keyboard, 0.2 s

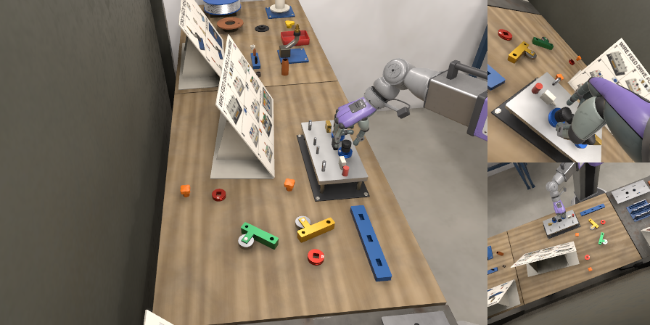R 255 720 875, -2 100 7, -99 -1 -15, 21, tips 15 20 122, 16 75 123, 6 36 86, -8 31 78, -18 32 70. Base. Camera 834, -3 67 75, 100 5 0

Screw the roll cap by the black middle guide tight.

> a1 k2 e2 x1
